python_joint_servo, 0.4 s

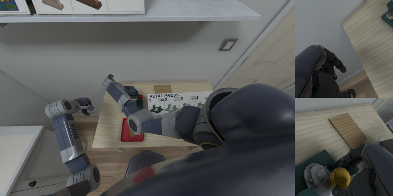R joints -34 49 32 38 -59 -94 107, 560 -127 123, 0 0 -100, -3 -100 0, 34, tips 16 22 124, 24 71 125, 5 70 125, -10 42 56, -22 42 51. L joints -3 20 1 93 8 -79 -23, 530 160 193, -1 10 -99, -92 40 5, 23, tips 15 -21 124, 15 -73 125, 6 -44 74, -10 -40 66, -21 -39 60. Torso joints 760. Base. Head -27 57. Camera 97 -31 788, 49 -25 -84, -46 -89 0
right.servo_j([-0.585, 0.856, 0.552, 0.658, -1.027, -1.638, 1.875])
right.gripper.move(0.034)
right.move_thumb(0.016, 0.022, 0.124)
right.move_index(0.024, 0.071, 0.125)
right.move_middle(0.005, 0.070, 0.125)
right.move_ring(-0.010, 0.042, 0.056)
right.move_little(-0.022, 0.042, 0.051)
left.servo_j([-0.057, 0.347, 0.024, 1.625, 0.136, -1.387, -0.395])
left.gripper.move(0.023)
left.move_thumb(0.015, -0.021, 0.124)
left.move_index(0.015, -0.073, 0.125)
left.move_middle(0.006, -0.044, 0.074)
left.move_ring(-0.010, -0.040, 0.066)
left.move_little(-0.021, -0.039, 0.060)
torso.move(0.760)
base.move(0.000, 0.000, 0.000)
head.move(-0.472, 0.989)

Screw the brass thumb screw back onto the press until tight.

right.servo_j([-0.666, 0.607, 0.487, 1.048, -0.892, -1.431, 1.339])
right.gripper.move(0.046)
right.move_thumb(0.016, 0.014, 0.124)
right.move_index(0.024, 0.079, 0.126)
right.move_middle(0.005, 0.078, 0.125)
right.move_ring(-0.010, 0.041, 0.058)
left.servo_j([-0.057, 0.346, 0.024, 1.628, 0.136, -1.388, -0.394])
left.gripper.move(0.022)
left.move_thumb(0.016, -0.021, 0.124)
left.move_index(0.015, -0.072, 0.125)
